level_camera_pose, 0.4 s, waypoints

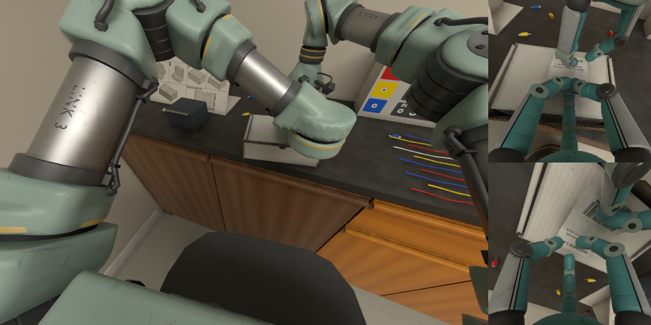R 164 268 473, -2 100 0, -98 -2 17, 23, tips 0 -20 146, 17 9 146, -17 10 146. L 140 265 405, 12 53 84, 84 -50 19, 0, tips 0 7 146, 6 -1 147, -5 -4 145. Base. Head 13 46. Camera 378, 0 72 69, 100 0 0
R541567368498600500402498517023t500500500i500500500m500500500 L535566351512553584584450519000t500500500i500500500m500500500 B500500500 E500500

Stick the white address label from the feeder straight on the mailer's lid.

R538574369500600500401500517025t500499500i502501500m499500500 L535567352512553584584450519025t500480487i472514476m524516479
